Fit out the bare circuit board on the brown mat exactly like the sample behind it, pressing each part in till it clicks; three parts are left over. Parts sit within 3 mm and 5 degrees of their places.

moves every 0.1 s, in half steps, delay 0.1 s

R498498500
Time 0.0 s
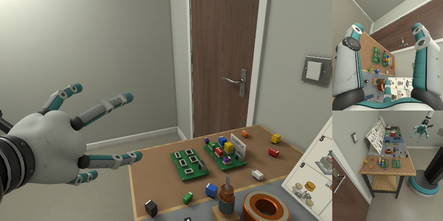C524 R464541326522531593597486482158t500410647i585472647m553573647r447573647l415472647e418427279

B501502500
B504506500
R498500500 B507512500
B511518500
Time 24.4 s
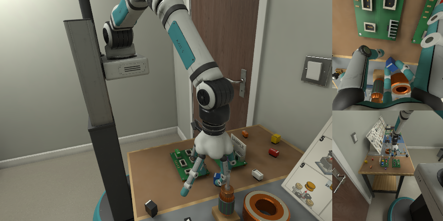C524 R528601358500600500587500451040t500473646i613464629m517523648r483523647l389464631e488467419

R504518501m496497498
R498506502
R498500502m495498498
R498502502r505499498
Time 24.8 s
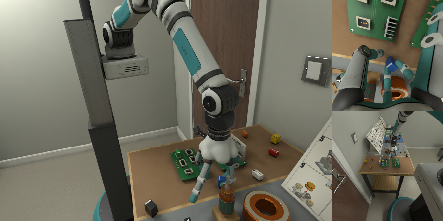C524 R530605358500600500590500457038t500473646i613464629m517521647r483521647l389464631e490471418

hold
Rt500498501m496500499r505501499
R498498502500498500500m496501498r504502499
R496498503t500498500
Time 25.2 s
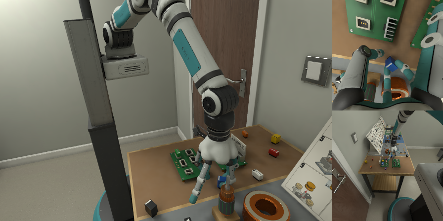C524 R530606358500600500590500456038t500473646i613464629m517521647r483521646l389464631e490471418

R494498503t500496500m497504499r502504500
R492498503t500499499m496502499r503502499
R495498505t500496500m499504499r501505499
R495498505t500499500r502503499
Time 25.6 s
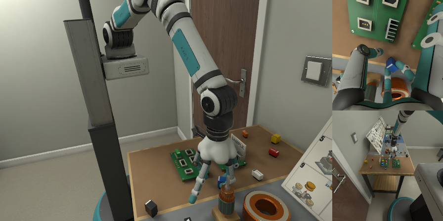C524 R529606359500600500590500457045t500469647i613464629m517525646r483525647l389464631e489471418

Rt500496500m501505499r499506499
R496498503t500493500m503507500r497507500
R496498503t500491500m506510500r494510500
Rt500493500m506506501r494506501
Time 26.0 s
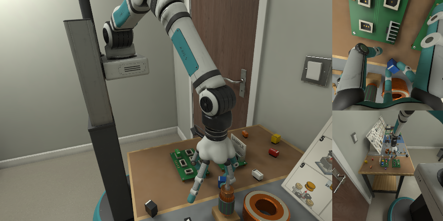C524 R529606359500600500590500457054t500465647i613464629m518530645r482530646l389464631e489471418

Rm504502501r496501501
Rm502499501
R500496502r499498500
R498482502m500499500
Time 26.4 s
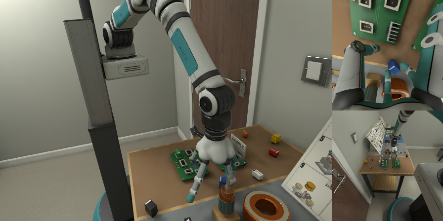C524 R529606359500600500590500457068t500458647i613464629m524535647r476535647l389464631e489470418

R498464502t500501500m500499500r501498500
R500436500500494500500t500505500m498496500r503496500
R502410500500486500500t500508500m496493500r505493500
R506396499500466500500t500510500m494491500r506492500
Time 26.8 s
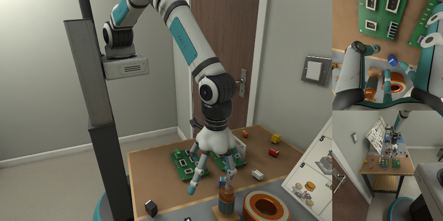C524 R529596359500600500592500460063t500461647i613464629m524533647r477532647l389464631e488465420

R508394501500442500500t500505500m494491500r503496500
R512402498500424500500t500505500m497496500r503496500
R512414496500414500500t500501500m499500500r501499500
R514444496502408500500t500507498i499500501m497496498r504494498l500500499
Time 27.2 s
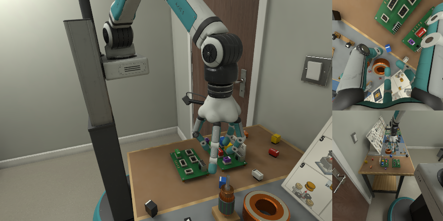C524 R531572358500600499599500514045t500470647i613464629m518525647r482525647l389464631e484451427

R514476496500406500500t500501500i500499500m499499500r501499500l499500498
R514512496500406500500t500502499i499500500m499498499r501498499
R514536496500408500500t500508497i498501502m496494497r504494497l499500499
R514560496500410500500t500499500i501500499m500500501r500500501l496499496
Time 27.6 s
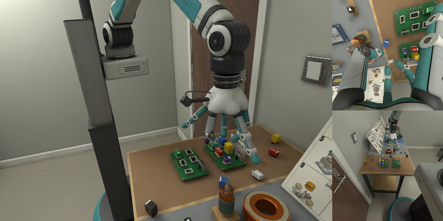C524 R535573357500600500566500575037t500474645i610464632m516522645r484522645l392465633e486454426

R514576496500412500500t500504499i501500499m498497499r502497499l497499497
R510584499500426500500t500495502i503499497m502503502r498503502l494498494
R506582499498446498500t500497502i504499496
R502566502498468498500i504499496
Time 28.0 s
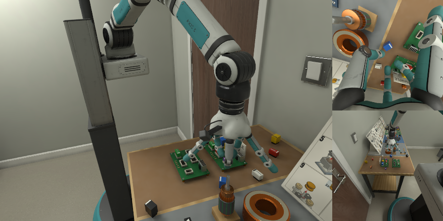C524 R537589356499600501521499598036t500474645i610464632m515521646r485521646l391465633e489463423

R500544502l496499496
R500522502500496500500l496499496
Ri502499498
R498500502
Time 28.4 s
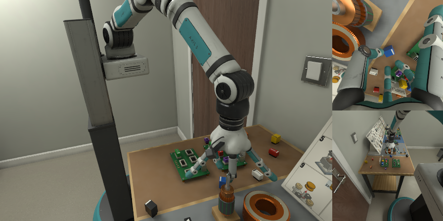C524 R538597356500600501511499599040t500472647i610464632m517523647r484523647l390465632e491470420

Ri504499496
Ri503499497l496498496
hold
Rt500499500m501501500r499501500
R496504501l499500499
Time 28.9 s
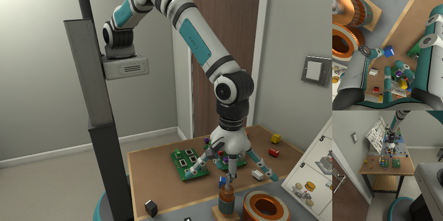C524 R537598356500600500511500599040t500472647i611464631m517523647r483523647l388463630e491470420

R494512501498496498500
R492524501
R490530501500496500500t500502500i502499498m499499500r501499500
R494528501t500503499r501498499
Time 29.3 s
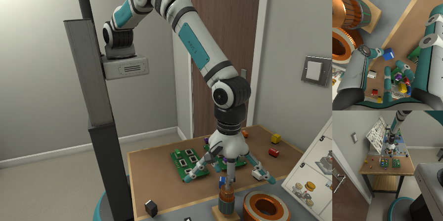C524 R536602356500600500509500600043t500471647i611464631m517524647r483524647l389464631e491471419

R496520501500498500500t500508497i499500500m496494498r504494498l500499500
R498508502t500503500i501500499m499498500r501498500l498499498
R498502502t500503501m497497500r502498501
R498500502t500502501m498498501r502498501
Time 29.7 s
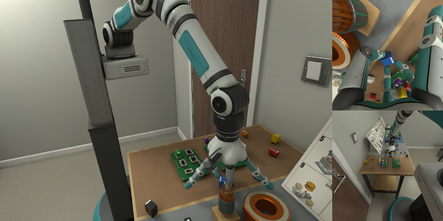C524 R536605356500600500508500600033t500476646i610464632m515520646r485520646l388463630e492475418

R498502500t500504500m497497500r503497500
Rt500505500m497496500r503496500
Rt500504500m497496500r503496500
Rt500499500m501500500r503496500
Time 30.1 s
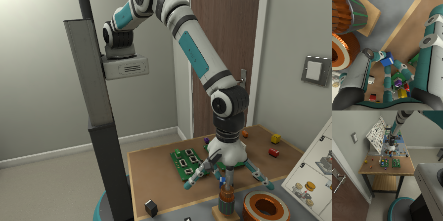C524 R536606356500600500508500600026t500480647i611464631m512518647r488517647l387463629e492475418

Rr503496500
R498496502m501500499r503496500
R497482507500504500500r503496500
R494464513500510500500r503495500
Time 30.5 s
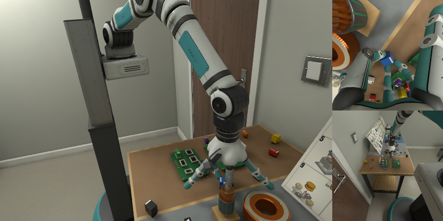C524 R536606356500600500508500600024t500478647i611464631m513518647r491513647l387463629e492475418

R483444533500526500500t500508496i501499499m496495497r504494496l501500501
R470432555500548500500t500520489i499500501m490486491r510486489l503501503
R457448579500568500500t500529480i496501504m485480485r514479481l506502506
R448476597500584500500t500528480i493502506r513477480l507503506
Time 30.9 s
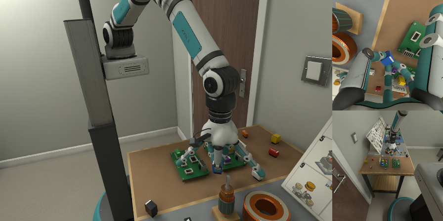C524 R531594365500600499534500594017t500481646i611464631m510513644r494512646l389464631e489462423

R443492604502592500500i493502506r512477482l507503506
R443496604502592502500i494502505m489484488r511477482l506502505
R449498593502580502500t500527481i495502504r510476482l506502505
R459500577500566500500m490483488
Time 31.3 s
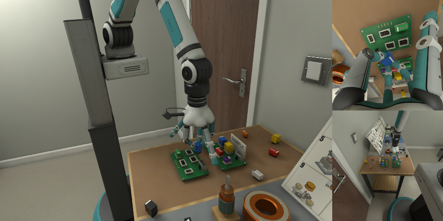C524 R519592387500600500585500553015t500482645i603466638m509513643r495512646l397467637e484447432

R473508551500544500500
R486518526502524502500
R494528511i499500501r509475482
R499534504
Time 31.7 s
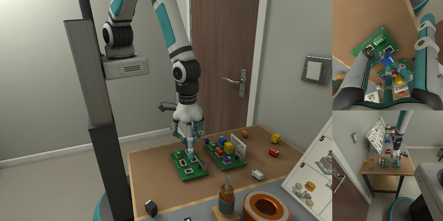C524 R514595396500600500597500526015t500482645i600467640m509513643r495512646l400468640e483443435

R498524502500500500500
hold
Rr508474481
hold
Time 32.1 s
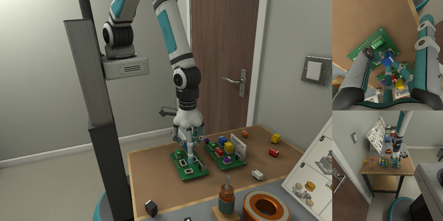C524 R514599396500600500597500526015t500482645i599467640m509513643r495512646l400468640e485446433

hold
R502502502506494497500m492483489
R505504503512488496500
hold
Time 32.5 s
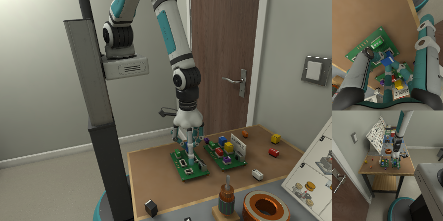C524 R514600396501600503596498529015t500481645i599467640m508513643r494511646l400468640e485447432

R500500502r507473481
R499498504502500500500
R498498502
hold
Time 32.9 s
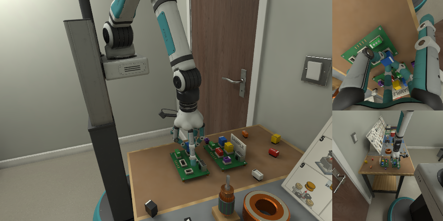C524 R515600396501600506595497531015t500481645i599467640m508513643r494511646l400468640e485448431

hold
R500500502500498500500m493483490r507473481
R500502502500496500500
R498504502
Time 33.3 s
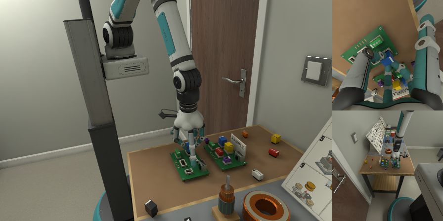C524 R515600396501600506595497532015t500481645i599467640m508513644r494511646l400468640e485448431

R498506502
R498506500
R498508500m494483490r506472481
R498510500
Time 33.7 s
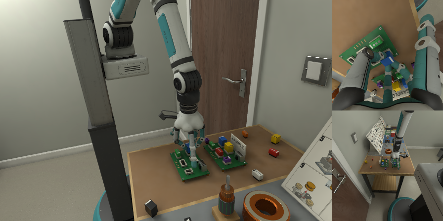C524 R515601396501600506594497533015t500481645i599467640m508513644r494511646l400468640e485449430

R498514502
R498516502
R498516502m495484491r505472481
hold
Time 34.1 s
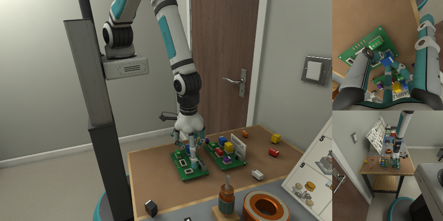C524 R515603396501600506594497533015t500481645i599467640m508512643r494511645l400468640e486450430

hold
R498506500
R498500500m496484491r504472481
R498496500
R498494500
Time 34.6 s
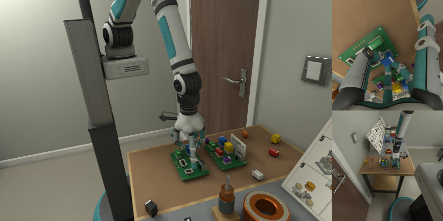C524 R515603396501600507594497533015t500481645i599467640m508512644r493511646l400468640e486450430

R498494500
hold
Rm497484492r504471481
hold
Rt500522486m498488494r506478485
R498496500t500508496m499496498r502492496
R498498500t500499500m500500499r499500500
Rm500501500r499500500
Rr499500500
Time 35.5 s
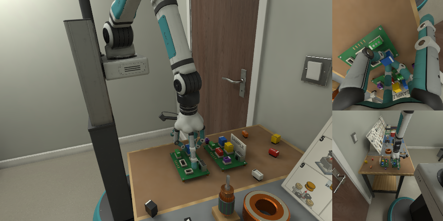C524 R515603396501600506594497533018t500480646i599467640m509514644r493512646l400468640e486450430

Rt500500499m501500499r499500499
Rt500498499m502501499r498501499
R498496502
R498482502t500499500r498500500
R501466504t500499500m501501500r498501500
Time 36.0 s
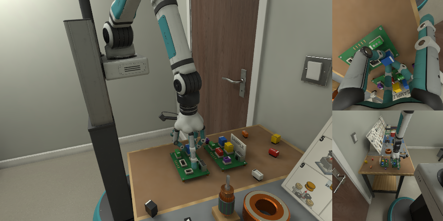C524 R515602396501600506594497533022t500477645i599467640m510515643r492514646l400468640e486450430

R510460513498502500500t500500501
R522464525496504501500i505499496m501502502r497503501l495498496
R538478541492508499500t500499501i507498495m502503502r496505501l494498495
R552492553490510499500i510497492m503503503r496505501l493498495
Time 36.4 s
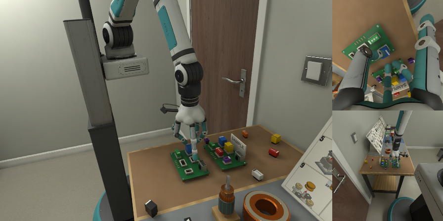C524 R518594400501600504595498530026t500477646i601467639m512517644r489516646l398467639e486443437

R559500560490510499500i508497493l492497493
R559500560490512499500i506498494r498502500l493497494
R550502551490510499500t500499500i504499496m501501500l494498495
R536508537494506499500
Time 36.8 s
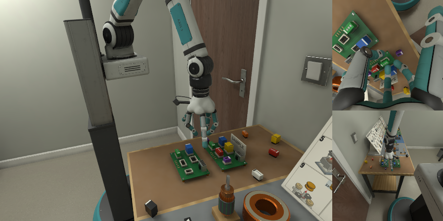C524 R529595411501600497597500524032t500476646i610464632m514519647r486520647l391464632e492442444

R519520519498504498500
R505526507
R498518502
hold
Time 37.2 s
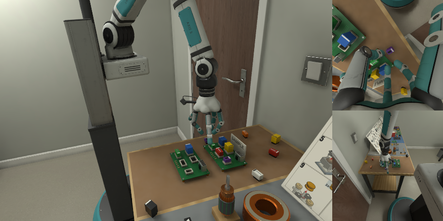C524 R535598416501600494598500520034t500475646i612464630m515520646r485520646l388464630e497445447

R498500502498500500500
hold
R498498500500500500500
R498498500
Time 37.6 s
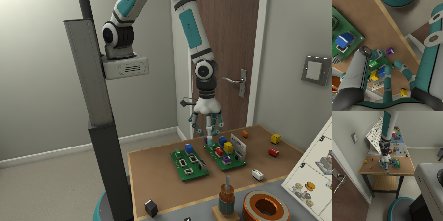C524 R535599416501600493598500520034t500475646i612464630m515520646r485520646l388464630e498445447

hold
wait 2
R496498501
hold
hold
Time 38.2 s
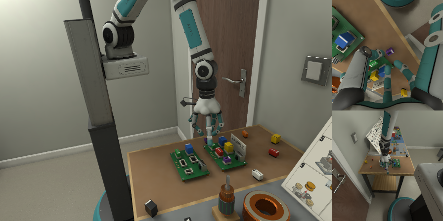C524 R535599416501600493598500520034t500475646i612464630m515520646r485520646l388464630e498445447

hold
R498506502
R499516504
R497528507500498500500
R497534509t500501500m499499500r501499500
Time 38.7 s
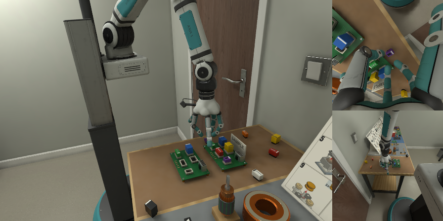C524 R534601416501600493598500520034t500475646i612464630m515520646r485520646l388464630e499447446

R499530506t500500501m500499500r500499500
R498520502t500506498i498500502m497495498r503495498l501500500
R498510502t500501500i501500500m500499500r500499500l499500499
Rt500503500m498498500r502497500
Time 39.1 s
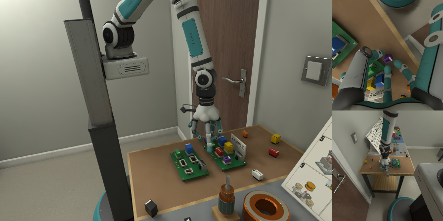C524 R534608417501600493598500521031t500477646i612464630m514519646r486519646l389464631e502451444

R498500500t500502501i501500499m498498501r502498501
R498500500t500504501r502497501l497499497
Rt500504500m497497500r503497500
Rt500505500m497496500r503496500
